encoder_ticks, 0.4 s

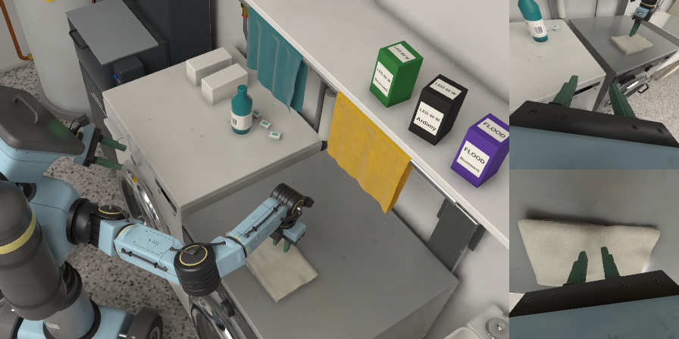R joints 54 125 -63 93 109 -86 -2, 148 -682 49, 0 -1 -100, -43 -90 1, 26. L joints 72 6 -60 129 -125 70 31, 270 -170 147, 17 -88 -45, -99 -15 -7, 58. Torso joints 116. Camera -727 -746 1422, 63 11 -77, 21 -98 3
2666,3467,1333,3109,3288,1075,2027,26,2871,2114,1361,3515,630,2847,2399,58,116

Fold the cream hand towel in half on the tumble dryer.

2642,3493,1361,3240,3305,1107,2305,31,2871,2113,1361,3514,629,2846,2399,58,116
